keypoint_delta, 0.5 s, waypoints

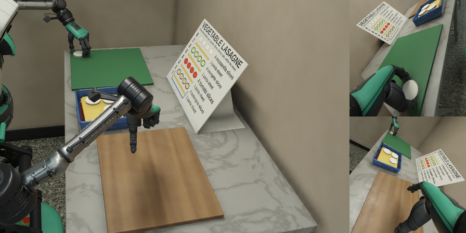R -63 610 773, 0 100 -1, 12 1 99, 96, tips 15 -12 123, 24 104 125, 6 106 125, -10 40 66, -21 39 60. L -405 744 1549, 0 100 0, -89 0 45, 53, tips 15 -11 125, 24 -79 125, 7 -79 125, -10 -40 66, -22 -39 59. Base. Camera 771, 4 57 82, 100 -6 0

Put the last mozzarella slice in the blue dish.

R500500500t500500500i500501500m500500500r500500500l500500500 L500495500517501491485501508t500495499i499503500m500504499r500500497l501500497 B500500500
